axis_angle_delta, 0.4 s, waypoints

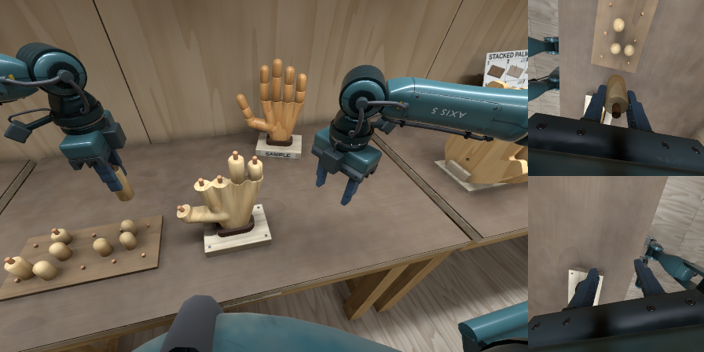R 399 -240 201, 0 0 -100, -91 -42 0, 56. L 507 186 231, 0 0 -100, 100 -1 0, 31. Base. Camera 109 -20 557, 70 -17 -69, -24 -97 0

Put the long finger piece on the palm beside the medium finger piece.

right position: 0.0 0.0 0.0
left position: -1.9 -14.0 5.7; rotation: -0.97 0.19 -0.17 0.2; gripper: 0.1
base: 0.0 0.0 0.0
